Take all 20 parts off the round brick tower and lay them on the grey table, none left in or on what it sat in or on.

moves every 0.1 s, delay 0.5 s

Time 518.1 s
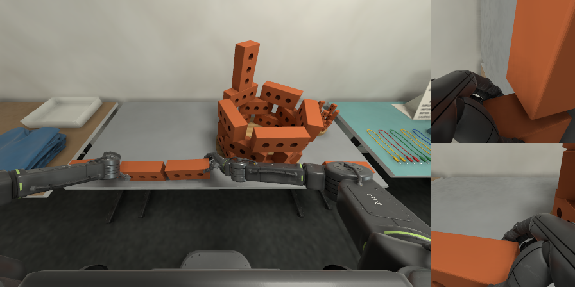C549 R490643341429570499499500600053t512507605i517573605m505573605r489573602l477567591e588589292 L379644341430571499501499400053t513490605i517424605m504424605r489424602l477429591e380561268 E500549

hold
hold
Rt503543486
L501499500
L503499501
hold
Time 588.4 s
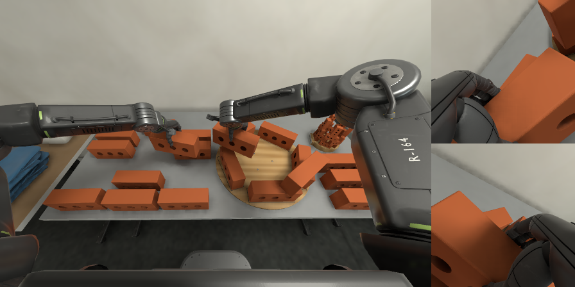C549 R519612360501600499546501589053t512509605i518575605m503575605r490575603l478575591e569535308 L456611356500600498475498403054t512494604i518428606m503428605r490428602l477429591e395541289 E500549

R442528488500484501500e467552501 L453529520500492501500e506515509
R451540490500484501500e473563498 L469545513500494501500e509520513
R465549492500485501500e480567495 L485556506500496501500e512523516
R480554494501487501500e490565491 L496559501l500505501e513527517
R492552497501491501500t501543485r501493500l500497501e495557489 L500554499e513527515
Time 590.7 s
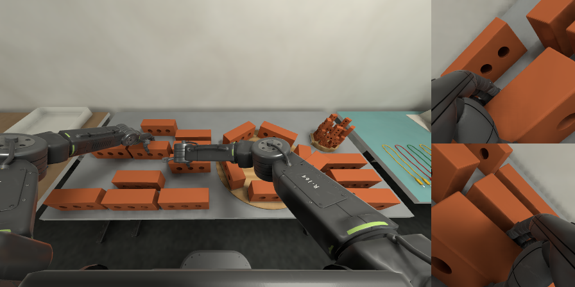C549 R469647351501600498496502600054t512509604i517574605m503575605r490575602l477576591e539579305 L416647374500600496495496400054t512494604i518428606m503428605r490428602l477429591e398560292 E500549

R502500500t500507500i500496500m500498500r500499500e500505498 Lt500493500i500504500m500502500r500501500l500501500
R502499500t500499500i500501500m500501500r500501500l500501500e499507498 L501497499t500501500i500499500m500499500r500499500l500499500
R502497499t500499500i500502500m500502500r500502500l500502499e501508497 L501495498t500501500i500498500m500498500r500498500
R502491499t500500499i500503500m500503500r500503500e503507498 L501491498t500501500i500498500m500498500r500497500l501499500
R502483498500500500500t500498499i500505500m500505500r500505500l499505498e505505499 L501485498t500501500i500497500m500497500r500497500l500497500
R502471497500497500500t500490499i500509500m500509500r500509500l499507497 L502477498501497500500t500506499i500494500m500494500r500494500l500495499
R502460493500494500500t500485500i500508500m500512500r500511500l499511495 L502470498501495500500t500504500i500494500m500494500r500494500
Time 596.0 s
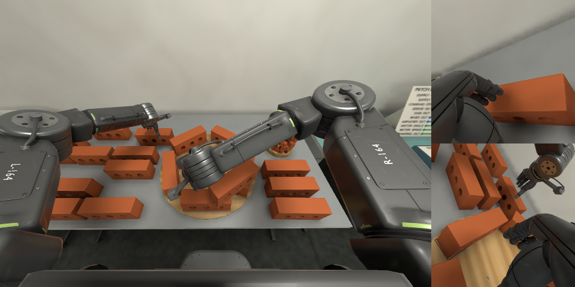C549 R479607307500600500441500581081t513489603i518589604m503590605r490590602l476588586e559544310 L425629384500600500559500419081t513511603i518412605m503411605r489410602l477413586e406554301 E500549

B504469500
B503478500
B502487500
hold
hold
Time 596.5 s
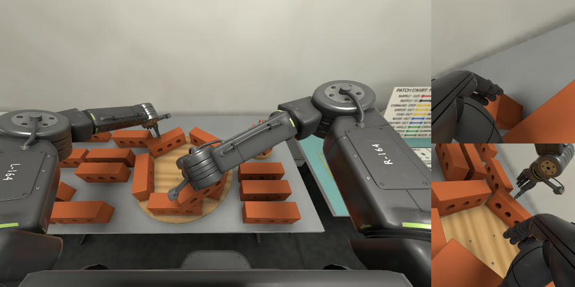C549 R478607307500600500441500581081t513489603i518589604m503590605r490590602l476588586e560544310 L424629384500600500559500419081t513511603i518412605m503411605r489410602l477413586e407554301 E500549

hold
hold
hold
hold
hold
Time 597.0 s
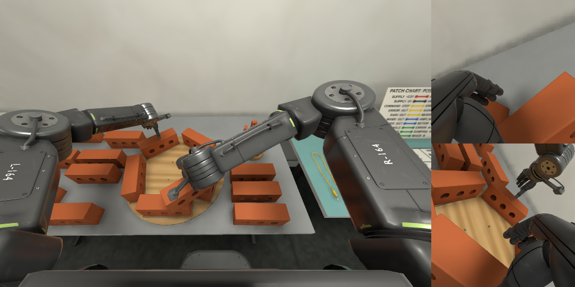C549 R478607307500600500441500581081t513489603i518589604m503590605r490590602l476588586e562544310 L424629384500600500559500419081t513511603i518412605m503411605r489410602l477413586e409554301 E500549

hold
hold
hold
hold
hold
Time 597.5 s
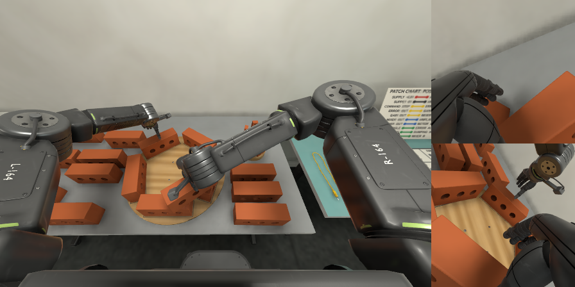C549 R479607307500600500441500581081t513489603i518589604m503590605r490590602l476588586e563544310 L425629384500600500559500419081t513511603i518412605m503411605r489410602l477413586e410554301 E500549

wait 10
R501509499 L503509499
R501520499 L504519500500501500500
R501529499 L504529500
R501532499t500503501i500497501m500497500r500497500l500498501 L503532500t500492502i500503501m500503500r500503500l500503501
R501528499t500508501i500492501m500492500r500491500l500494503 L502529499t500486502i500508501m500508500r500508500l500507504
R501521499t500512501i500488501m500488500r500488500l500492504e498514500 L501522498t500483501i500512501m500512500r500511500l500510505
R501512499t500512501i500488500m500488500r500489500e498505500 L501512498m500512500r500511500l500511503
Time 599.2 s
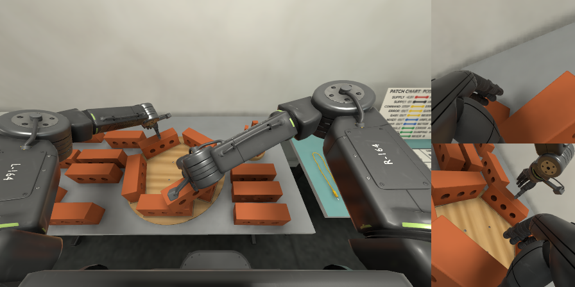C549 R479607307500600500441500581081t513489603i518589604m503590605r490590602l476588586e563544310 L425630384500600500559500419081t513511603i518412605m503411605r489410602l477413586e410554302 E500549

R501506499t500512500i500489500m500488500r500489500l500494503e499502500 L501506499t499490500i500497499m500512500r500511500l500510502
R501503499t500512500i500489500m500488500r500488500l500491502 L501503499i500489498m500512500r500511500l500509501
R501502499t500511500i500503500m500488500r500488500l500487502 Lt500497500i500493499m500502500r500504500l500500501
Rt500508500i500497500m500499500r500499500l500494501 Lt501479498i500511501m501501500r500501500l500498500
R501499499t501526497i500488499m500497499r500498500 L501500498t503462492i499523501m501505499r500502500
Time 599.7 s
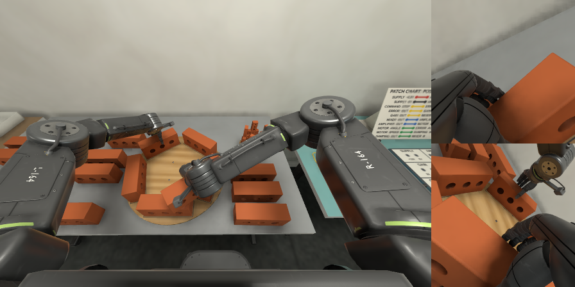C549 R479619307500600500441500581073t513496604i518581606m503583605r490582602l477583588e562553310 L426642384500600499558500419068t513499605i518419607m503418605r489417602l477420590e414562303 E500549

R500494499t502542490i499478497m501492498r500496499l501500500 L501496498t504454485i499527499m501511498r501505500l501503501
R500487499500501500500t502544488i499478497m501489498l501498500 L501491498t504456486m500513498
R501477503500504500500t502545487i499475496m501486498r501495499 L501483499501503500500i500521498m500514498l500504501
R503471509500507500500r501494500l500497501 L501475499501506500500t500458486r500506500l501503501e491485498
R505470524500511500500m500486497 L503466500500510500500t499458485e489478496
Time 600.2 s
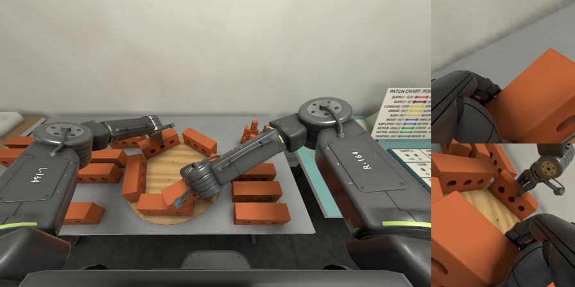C549 R479621308500600500441500581057t513503605i518574606m503571606r489571603l476570592e562553311 L425644385500600500558500419060t513494605i518418606m503425605r489426602l477425592e415563303 E500549

R508475539500514500500t501544486 L505460500500513500500e488476496
R510484552501516500500e506481498 L508455502500516500500e487476494
R511491558501516500500l501499500e502481498 L510454503500517500500e489477494
R510496557501516500500e498487499 L512456504500517500500t498458486m501514498
R509498553501515500500e497495500 L511460503500515500500
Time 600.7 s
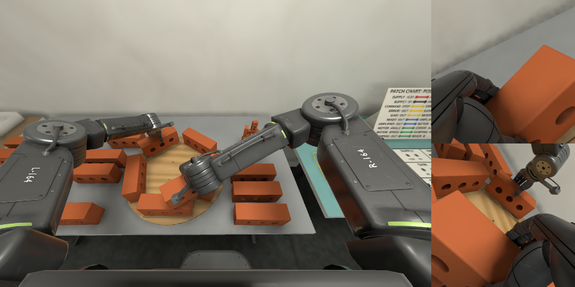C549 R479615309500600500444500583054t514506605i517573605m503572605r489572602l477571592e562550310 L426640384500600500556500417053t516491605i517424606m503425605r489426602l476426592e413560302 E500549

R508499542501512500500e498499500 L510467503500512500500t497458485r501506499l502503501
R507499532501509500500 L508475502500509500500
R505499518t500544486m501486497l501498500 L505485500
L503492499
hold
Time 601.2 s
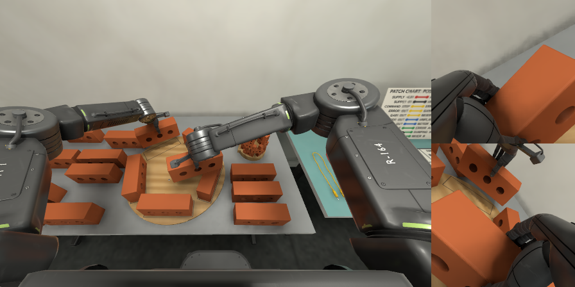C549 R482609329500600499464501593053t514507605i517573605m503572605r489572602l477571592e564542310 L428622386500600500537500407053t516490605i517424606m503425605r489426603l477425592e407550299 E500549

hold
hold
Rt499544486l500497500 Lt497458485r501507500l501503501
B500503500
B501507500
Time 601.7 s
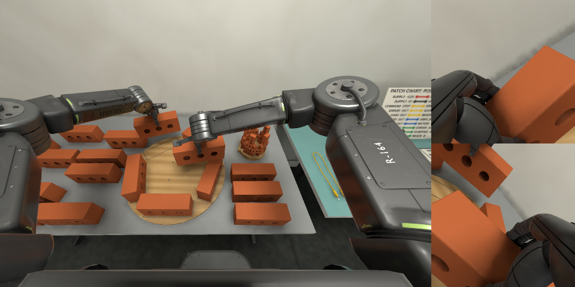C549 R485608342500600500476500597053t514507605i517573605m503572605r489572602l477571592e563542310 L431612387500600500525500403053t515491605i517424606m503425605r489425602l477425592e406545298 E500549

B501513500
Rl500496501 B501519500
B502524500
R498499499 B503529501
B503534501
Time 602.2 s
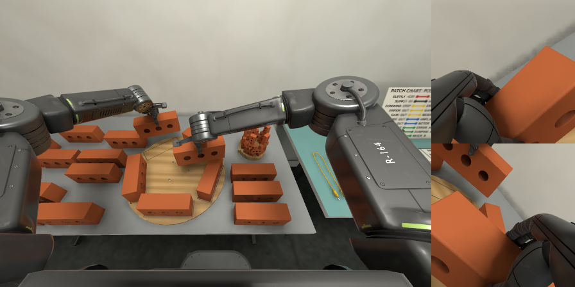C549 R484608342500600500476500597053t513506605i517572605m503572605r489572602l477571591e563542310 L431612387500600500525500403054t513491605i517425606m503425605r489425602l477424591e405545298 E500549

B503539500
B503543500
B503548501
B504552501
B504555501
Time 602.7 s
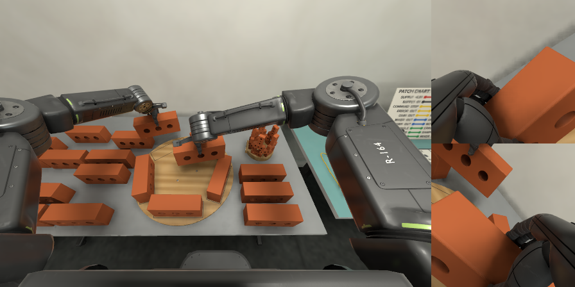C549 R484608342500600500476500597053t512506605i517572605m503572605r489572602l476571592e564542310 L431612387500600500525500403054t513491605i517425606m503425605r489425602l477424591e407545298 E500549

B505558501
B505561501
B505564501
B505566501
B505568501
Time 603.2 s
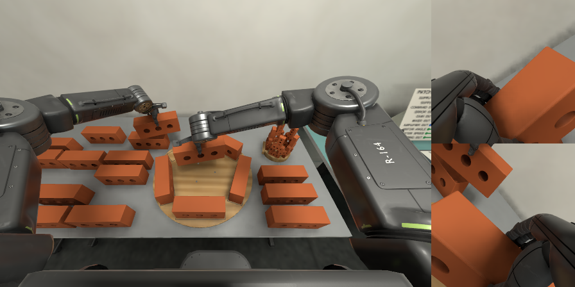C549 R484608342500600500476500597053t512506605i517572605m503572605r489572602l476571592e563542310 L431612387500600500525500403054t513491605i517425606m503425605r489425602l477424591e405545298 E500549

B505569501
B505570501
B506570501
B506570500
B505570500
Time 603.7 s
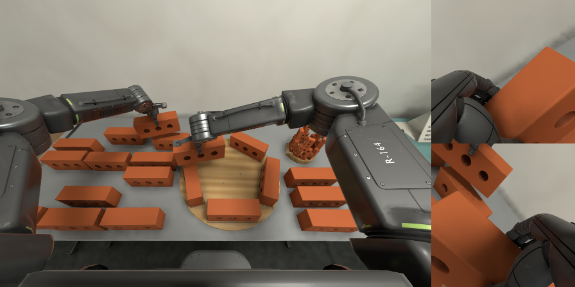C549 R484608342500600500476500597053t512506605i517572605m503572605r489572602l476571592e563542310 L431612387500600500525500403054t513491605i517425606m503425605r489425602l477424591e405545298 E500549

B505569501
B505567501
B505565501
B505564501
B505561501
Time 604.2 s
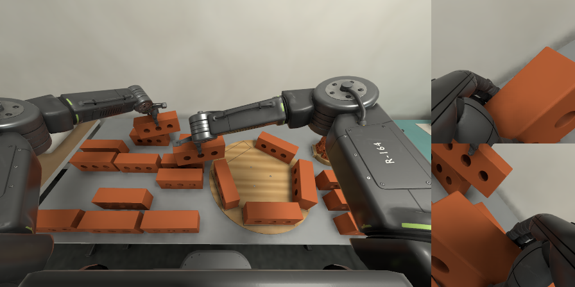C549 R485608342500600500476500597053t512506605i517572605m503572605r489572602l476571592e567542309 L431612387500600500525500403054t513491605i517425606m503425605r489425602l477424591e409545298 E500549

Rt499544486l501497500 B505558501
B504554501
Lt500457485i501521499l500503501 B504550501
B503546500
Ri501476496r501494499l500495501 B503542500
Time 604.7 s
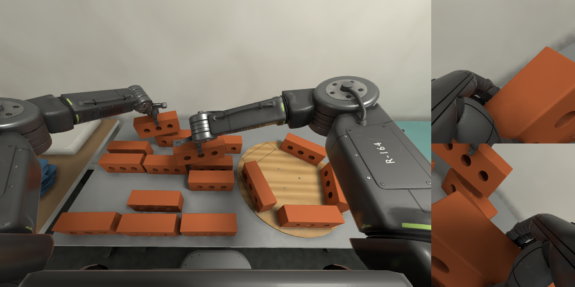C549 R485608342500600500476500597053t512506605i517572605m503572605r489572602l476571592e567542309 L431612387500600500525500403054t512491605i517425606m503425605r489425602l477424591e409545298 E500549

B503538500
B503533501
B502527501
B502522500
Rt502545487 B501517500
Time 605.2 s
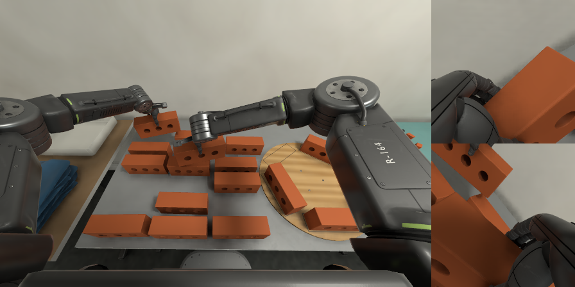C549 R485608342500600500476500597054t511506604i517572605m503572605r489572602l477572591e566542310 L432612387500600500525500403054t513491605i518425606m503425605r490425602l477424591e408545298 E500549

B501512500
hold
hold
hold
Lt501457486l501503501
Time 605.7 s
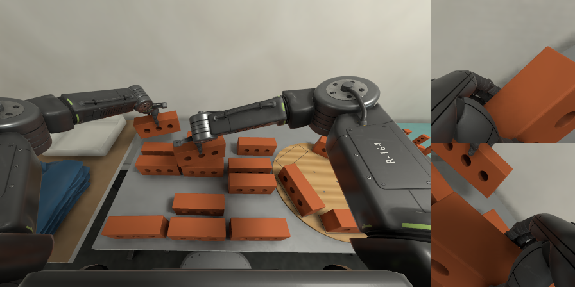C549 R485608342500600500476500597054t511506604i518572605m503572605r490572602l477572591e564542310 L432612387500600500525500403054t513491605i518425606m503425605r490425602l477424591e406545298 E500549

hold
Rt503545486r500494500l499496501
hold
hold
hold
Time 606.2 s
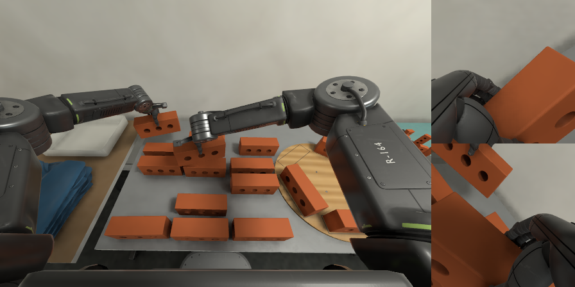C549 R485608342500600500476500597054t511506604i518572605m503572605r490572602l477572591e563542310 L431612387500600500525500403054t513491605i518425606m503425605r490425602l477424591e405545298 E500549

R503501508500502500500 L506502503500503500500
R504504518500504500500 L509507507499505500500
R507510533500506501500 L512517510499509500500
R509517543500508501500 L512528510499512501500
R510526548500510501500e488521502 L510538508498515501500
